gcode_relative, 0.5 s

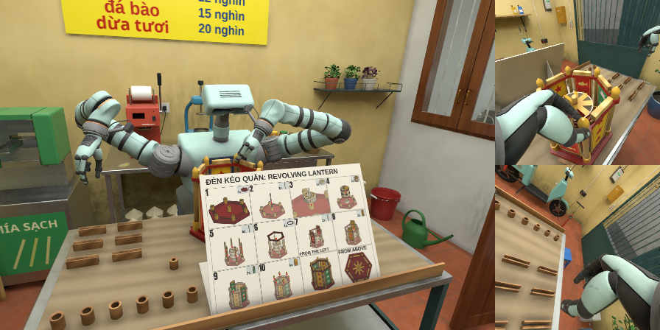R 355 -458 203, -1 0 -100, 81 -58 -1, 20, tips 12 17 104, 13 62 105, 6 36 62. L 344 -29 217, -34 -49 -80, -90 42 13, 4, tips 12 -28 104, 13 -51 105, 6 -38 53. Base. Camera 1194 -363 510, -87 38 -33, 39 92 3

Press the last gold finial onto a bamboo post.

T1 G91 G1 X0.0 Y0.0 Z0.0 A0.0 B0.0 C0.0 S20.1
T2 G91 G1 X-0.5 Y0.2 Z-5.9 A0.0 B0.0 C0.0 S0.0
T2 M100 (thumb) 1.0 0.1 0.0
T2 M100 (index) -0.4 -1.0 0.7
